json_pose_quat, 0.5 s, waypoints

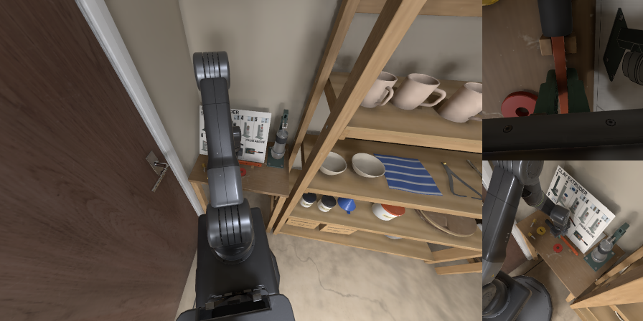R 523 -61 22, 0 0 -100, 95 -31 0, 9. Camera -92 -11 794, 62 -9 -78, -14 -99 0
{"arm": {"position": [0.523, -0.061, 0.022], "rotation": [0.000, -0.809, -0.587, 0.002], "gripper": 0.009}}

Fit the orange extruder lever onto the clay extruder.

{"arm": {"position": [0.423, -0.105, 0.148], "rotation": [0.000, -0.614, -0.789, 0.001], "gripper": 0.000}}
